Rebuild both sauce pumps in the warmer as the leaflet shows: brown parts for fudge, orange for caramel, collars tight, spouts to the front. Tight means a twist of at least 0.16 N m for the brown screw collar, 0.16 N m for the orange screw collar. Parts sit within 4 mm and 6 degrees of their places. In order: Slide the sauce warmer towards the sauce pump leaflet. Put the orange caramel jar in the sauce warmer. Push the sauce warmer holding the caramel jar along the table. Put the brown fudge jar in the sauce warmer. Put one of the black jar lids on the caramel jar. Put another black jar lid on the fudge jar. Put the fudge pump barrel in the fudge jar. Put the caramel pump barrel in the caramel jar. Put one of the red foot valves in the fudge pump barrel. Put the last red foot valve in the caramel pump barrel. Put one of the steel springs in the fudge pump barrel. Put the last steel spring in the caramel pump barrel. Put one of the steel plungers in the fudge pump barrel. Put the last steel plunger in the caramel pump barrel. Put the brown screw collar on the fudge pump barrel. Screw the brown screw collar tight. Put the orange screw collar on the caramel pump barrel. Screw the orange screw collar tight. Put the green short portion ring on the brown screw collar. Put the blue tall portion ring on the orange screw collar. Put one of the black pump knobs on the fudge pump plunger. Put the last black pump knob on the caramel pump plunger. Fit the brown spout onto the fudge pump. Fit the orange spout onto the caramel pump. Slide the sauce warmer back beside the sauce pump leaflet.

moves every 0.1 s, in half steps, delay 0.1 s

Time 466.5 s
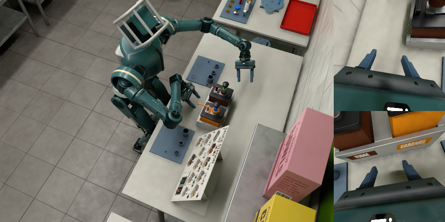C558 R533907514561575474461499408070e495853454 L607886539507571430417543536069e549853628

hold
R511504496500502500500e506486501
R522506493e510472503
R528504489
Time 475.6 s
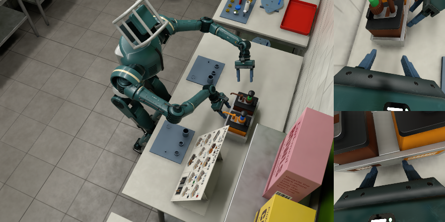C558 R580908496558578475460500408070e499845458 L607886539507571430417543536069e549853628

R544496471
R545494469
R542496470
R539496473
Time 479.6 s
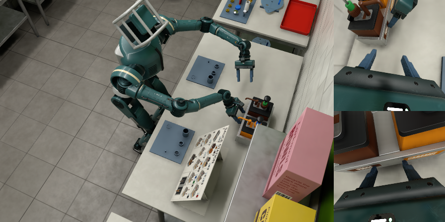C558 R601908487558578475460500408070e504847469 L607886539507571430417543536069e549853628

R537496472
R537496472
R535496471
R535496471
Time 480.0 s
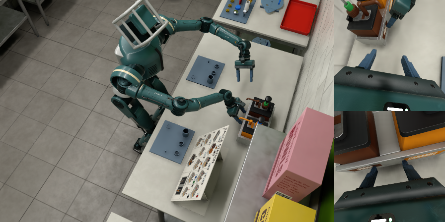C558 R602908487558578475460500408070e504847471 L607886539507571430417543536069e549853628

hold
hold
hold
hold
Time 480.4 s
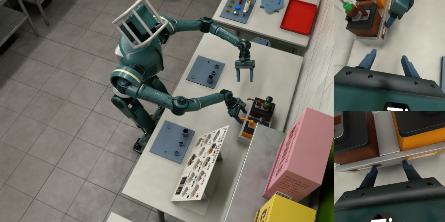C558 R603908486558577474460500408070e505847471 L607886539507571430417543536069e549853628

hold
hold
R511496483
R494494490
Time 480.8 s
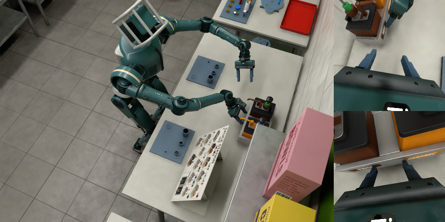C558 R603907485559577474460500409070e504847470 L607886539507571430417543536069e549853628

R466494505
R434492525e480480447
R418486533
R415486531
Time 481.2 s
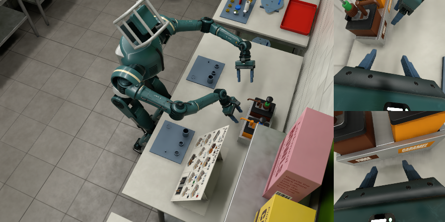C558 R592905489561575473460500408070e500843460 L607886538507571430417543536069e549853628

R410482526500500504500
R410474519503500508500
R409472516504500509500e476474459
R410474513503500508500
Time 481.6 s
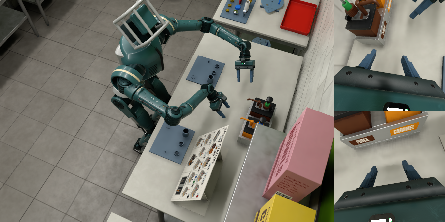C558 R572900494558577475460500408070e495839450 L607887538507571430417543536069e549854628

R410474513502500510500
R411472516504500511500
R409472516504500511500
R409472516503500508500e480480478
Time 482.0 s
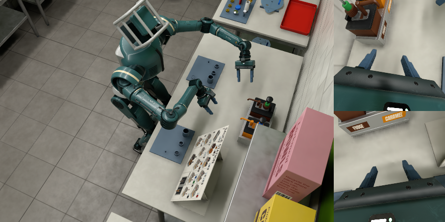C558 R552894497553582477460500408070e490836444 L607887539507571430417543536069e549854628

R413474512503500508500
R421478509503500508500
R438484507503500508500
R460486504
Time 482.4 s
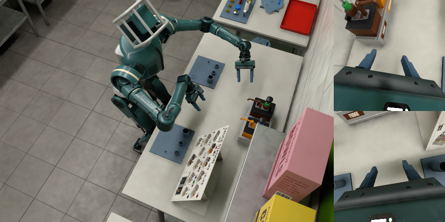C558 R536889499549585479461500408070e486833440 L607887538507571430417543536069e549853628

R480494503
R496498500499500502500
R500500500
hold
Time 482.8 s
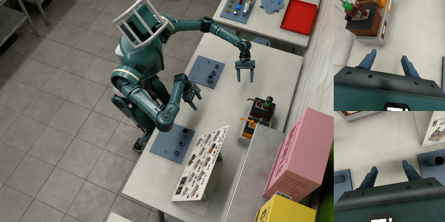C558 R533888499548585479461499408070e485832439 L607887538507572430417543536069e549852628

hold
L501500503 B500500499
L502500505 B500500498
L502500510500498500500 B499500496
L502500514500496500500 B499500494
L503500517 B499500493
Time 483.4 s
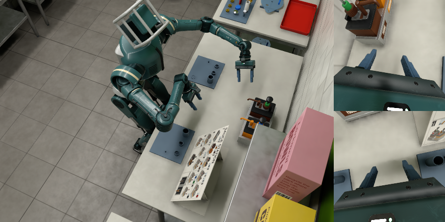C558 R533888499548585478460499408070e484832439 L607887539507572430417543536069e549852628

L506500519500496500500 B499499491
L506500523500496500500 B499499490
L504500527500496500500 B498500488
L505500530500494500500 B498500487
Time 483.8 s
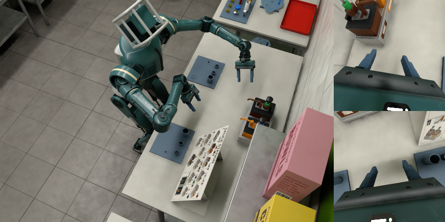C558 R531888496547585477457499410070e480832438 L608887539507571430417543536069e549852629

L506500532500494500500 B498500485
L507500535500494500500 B498499484
L508502538500494500500 B498499483
L510500543500492500500 B497499482
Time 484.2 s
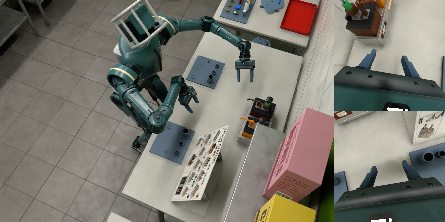C558 R527888492546585475453499412070e473832437 L607887539507571430417543536069e550851629

L510500543500492500500 B497500480
L509500545500492500500 B497500479
L510500547500492500500 B497499479
L509500549500492500500 B497499479
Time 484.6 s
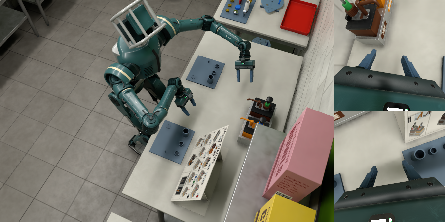C558 R522888489545585472449499414070e467832436 L607887539507571430417543536069e550851630

L509500549500492500500 B497499478
L512500551500490500500 B497499477
L511500553500490500500 B497499476
L510500552500490500500 B497500476
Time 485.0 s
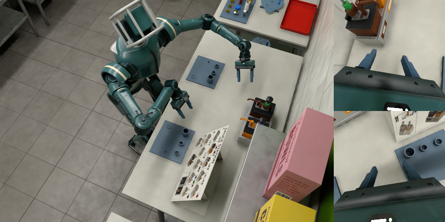C558 R515888483542585469442499418070e455832434 L608887539507571430417543535069e550848630

L510500552500490500500 B497500476
L510500555500492500500 B497499476
L510500555500492500500 B497499476
L510500552502490501500 B496499476
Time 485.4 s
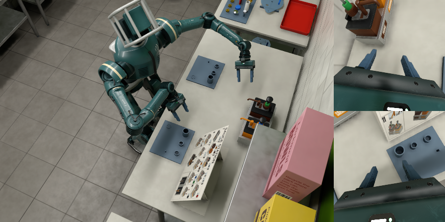C558 R509888478540585466436499423070e444832434 L608887539507571430417543536069e551845631

L511500553500490500500 B496499476
L510500552500492500500 B497499477
L510500550500492500500 B497499477
L511500548500490500500 B497500478
